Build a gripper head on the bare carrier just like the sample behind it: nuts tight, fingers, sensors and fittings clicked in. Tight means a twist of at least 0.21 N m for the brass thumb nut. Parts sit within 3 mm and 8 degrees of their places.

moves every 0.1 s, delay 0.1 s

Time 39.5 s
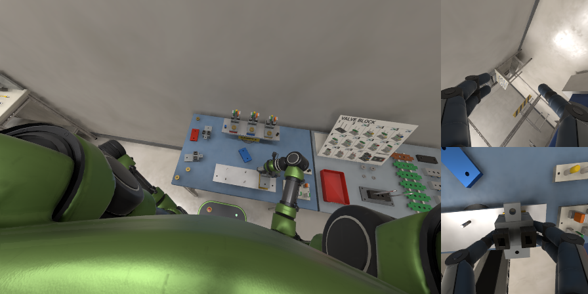C564 R568711312499600500599501483050t500467645i512534646m488534646e554657229 L372659316434558548499563422079t500549646i512453647m488453647e461656247

R499501501496500499500
R499503500
R499505500
R500506499
R500506499
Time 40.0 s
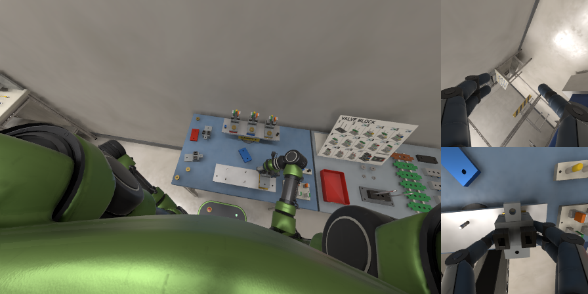C564 R568712313500600497599499483050t500467645i512534646m488534646e555657231 L372659316434558548499563422079t500549646i512453647m488453647e461656247

R500506499
R499506499
R499505499
R499505498
R500505498
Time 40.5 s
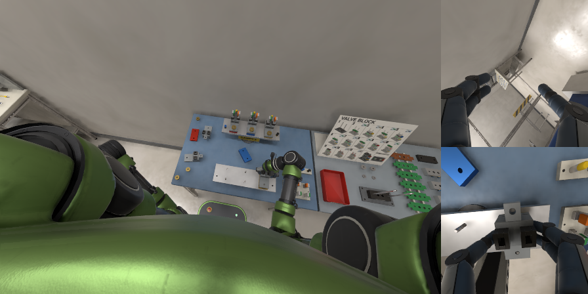C564 R568715313500600497599499483050t500467645i512534646m488534646e555657231 L372659316434558548499563422079t500549646i512453647m488453647e461656247

R499505498
R499506499
R499505499
R500505499
R499505499
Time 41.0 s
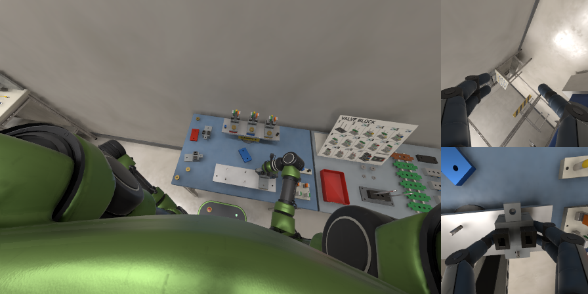C564 R568718313500600496599499483050t500467645i512534646m488534646e555657231 L372659316434558548499563422079t500549646i512453647m488453647e461656247

R499508499
R500499500
R500498499
hold
hold
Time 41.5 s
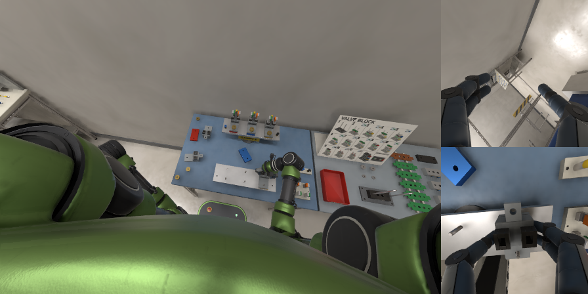C564 R568718313500600497599499483050t500468645i512535646m488535646e555657231 L372659316434558548499563422079t500549646i512453647m488453647e462656248

hold
hold
R500500499t500521495i500480496m500479495
Rt500509498i500491498m500490498
Rt500499500i500501500m500501500
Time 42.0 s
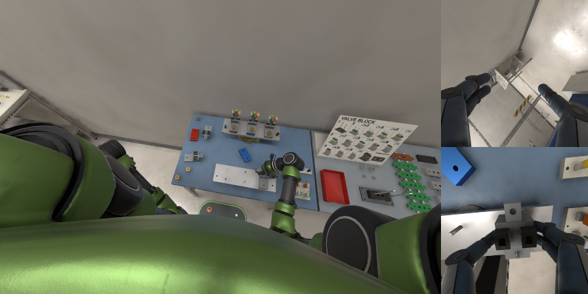C564 R568718313500600497599499483051t500467645i512535646m488535646e555657231 L372659316434558548499563422079t500549646i512453647m488453647e461656248

Rt500499500i500502500m500502500
Rt500498500i500503500m500503500
Rt500497500i500503500m500503500
Rt500489500i500509500m500509500
Rt500481500i500516500m500516500
Rt500480501i500518500m500518500
hold
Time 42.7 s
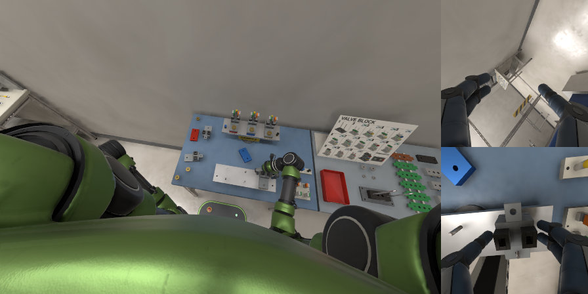C564 R568718312500600497599499483079t500452645i512548647m488548647e555657231 L372659316434558548499563422079t500549646i512453647m488453647e462656247

Rt500493500i500506500
hold
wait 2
R500498499
R500482499
R499460500500499500500
